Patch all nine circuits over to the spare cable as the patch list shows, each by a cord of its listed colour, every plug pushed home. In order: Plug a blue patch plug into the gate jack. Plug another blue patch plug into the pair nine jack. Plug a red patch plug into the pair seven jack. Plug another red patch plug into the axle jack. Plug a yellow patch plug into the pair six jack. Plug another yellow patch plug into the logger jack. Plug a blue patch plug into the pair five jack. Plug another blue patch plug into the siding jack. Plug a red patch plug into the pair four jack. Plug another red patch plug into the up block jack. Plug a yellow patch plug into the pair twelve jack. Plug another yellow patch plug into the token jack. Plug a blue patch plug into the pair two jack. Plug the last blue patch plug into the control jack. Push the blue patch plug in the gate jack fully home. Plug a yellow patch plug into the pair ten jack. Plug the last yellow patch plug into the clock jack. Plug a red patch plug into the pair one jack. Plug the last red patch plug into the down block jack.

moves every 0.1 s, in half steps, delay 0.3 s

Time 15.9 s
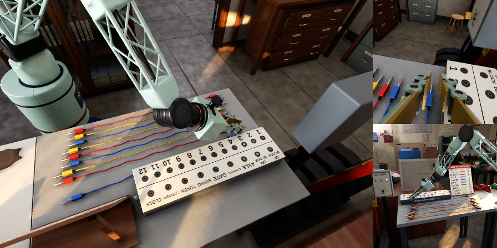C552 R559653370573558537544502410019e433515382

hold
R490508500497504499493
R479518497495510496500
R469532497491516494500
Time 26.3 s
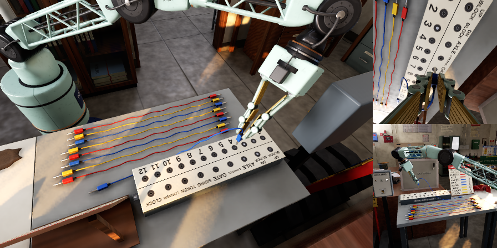C552 R552623339459586471559501420013e471555402

R500500500
R499500498
R490502492
R477504484
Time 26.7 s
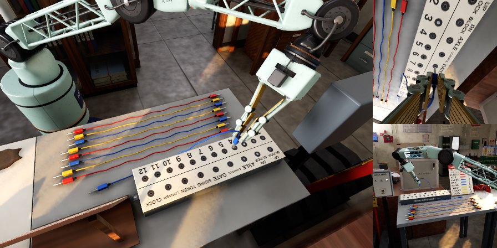C552 R551624339458586471559502420013e470554402

R462508473
R452512462
R455530463
R464550469
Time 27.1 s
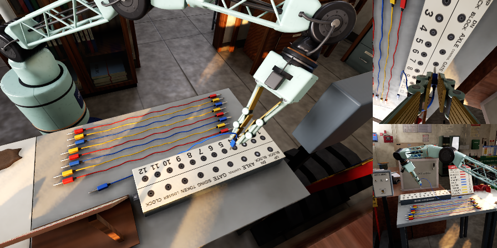C552 R546625335457585471559502419013e467549401

R480562482501498497500
R494558495
R501546502
R501536502
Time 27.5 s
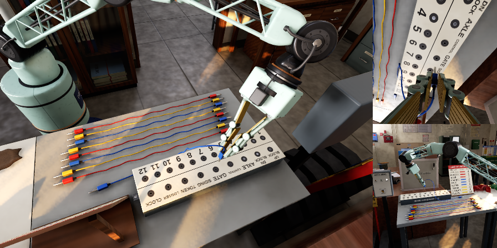C552 R538635329458586471559502420013e462542397

R500524500
R500520500
R498522501
R498526501
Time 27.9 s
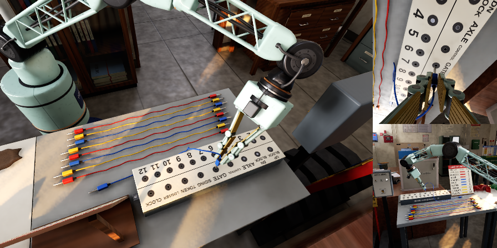C552 R538643329459586471560501420013e463543397

R499534503
R499534503
R499536503
R498538501
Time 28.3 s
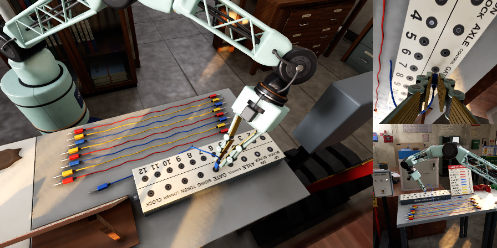C552 R538648329459586470560501420013e463544397

R498532501
hold
R500514500
R500506500
